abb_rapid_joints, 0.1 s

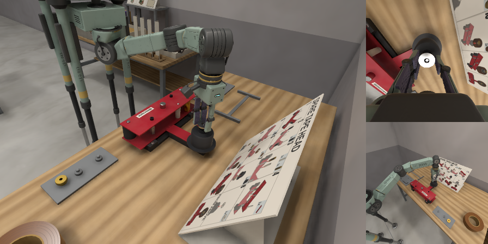R joints -29 107 85 59 77 103 73, 856 -24 122, 0 0 -100, 97 -26 0, 35. Torso joints 571. Base. Camera 1178 -444 522, -56 56 -61, 68 73 5
MoveAbsJ [-28.8,107.3,85.0,59.0,77.4,103.0,72.8], vmax, fine, tool0;
g_MoveTo 35.4;
Set_torso [571.2];
Set_base [0.0,0.0,0.0];

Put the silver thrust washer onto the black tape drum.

MoveAbsJ [-28.7,107.1,85.1,59.0,77.5,102.8,72.7], vmax, fine, tool0;
g_MoveTo 24.0;
